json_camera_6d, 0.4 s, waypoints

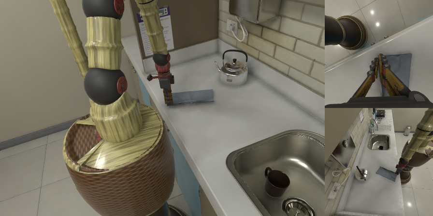R 36 -35 1225, 14 76 63, 7 -64 76, 2. Camera 1654, -15 -78 -61
{"arm": {"position": [0.036, -0.035, 1.225], "rotation": [-0.987, 0.064, 0.148, 0.073, -0.642, 0.763], "gripper": 0.002}}

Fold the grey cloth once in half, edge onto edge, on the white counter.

{"arm": {"position": [0.036, -0.037, 1.224], "rotation": [-0.987, 0.064, 0.147, 0.072, -0.642, 0.764], "gripper": 0.018}}
